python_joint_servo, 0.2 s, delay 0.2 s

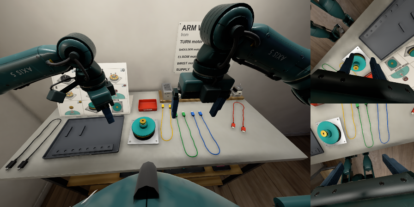R joints 95 39 -66 124 -71 110 -92, 327 -133 255, 0 0 -100, 0 -100 0, 110. L joints 95 44 -77 119 -79 102 21, 374 148 212, 0 -1 -100, 83 56 0, 46. Torso joints 411. Base. Camera 113 -5 487, 75 -4 -66, -6 -100 0
right.servo_j([1.651, 0.687, -1.150, 2.158, -1.243, 1.921, -1.599])
right.gripper.move(0.110)
left.servo_j([1.651, 0.760, -1.340, 2.070, -1.378, 1.785, 0.361])
left.gripper.move(0.046)
torso.move(0.411)
base.move(0.000, 0.000, 0.000)

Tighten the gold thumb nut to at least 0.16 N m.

finish()
